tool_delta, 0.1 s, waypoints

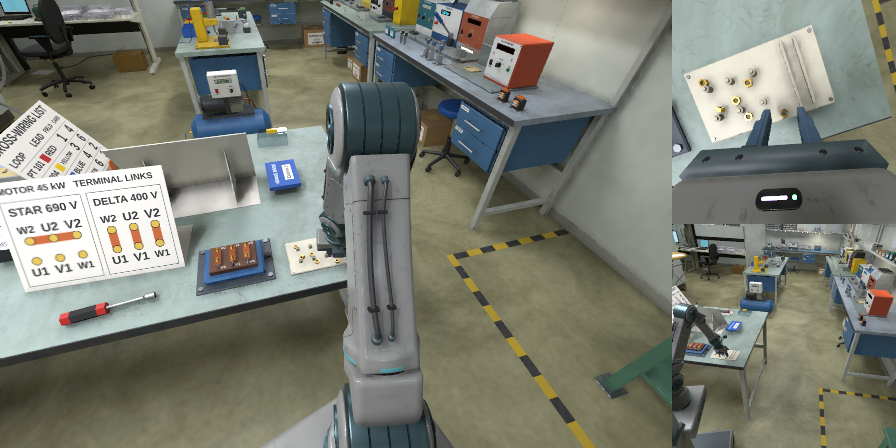R 5 670 602, -1 93 36, 100 0 2, 35. Base. Camera 722, 0 68 73, 100 0 0

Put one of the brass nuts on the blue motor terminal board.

R499500502498481508485 B500500500
